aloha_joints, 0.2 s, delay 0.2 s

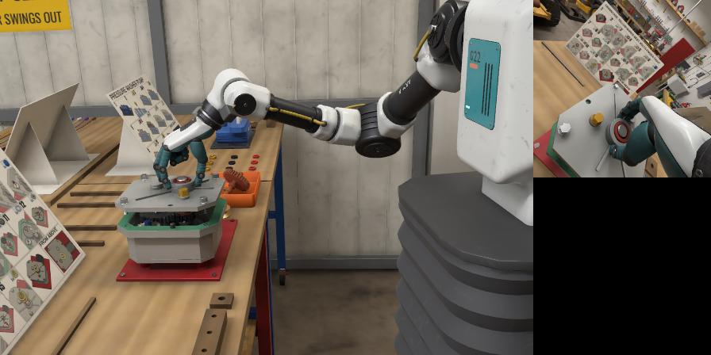R joints 11 48 107 42 -71 10, 499 -435 1058, 9 -3 -100, 99 5 9, 45, tips 14 16 124, 24 75 125, 6 77 126, -10 43 56, -22 42 51. Torso joints 462. Base. Camera 421 696 1442, -8 -94 -32, -99 10 -4
[0.186, 0.841, 1.868, 0.739, -1.231, 0.172, 0.47, 0.014, 0.016, 0.124, 0.024, 0.075, 0.125, 0.006, 0.077, 0.126, -0.010, 0.043, 0.056, -0.022, 0.042, 0.051, 0.462, 0.000, 0.000, 0.000]

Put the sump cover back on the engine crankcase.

[0.161, 0.831, 1.861, 0.723, -1.195, 0.167, 0.31, 0.018, 0.059, 0.109, 0.021, 0.053, 0.119, 0.006, 0.055, 0.117, -0.010, 0.043, 0.056, -0.022, 0.042, 0.051, 0.462, 0.000, 0.000, 0.000]
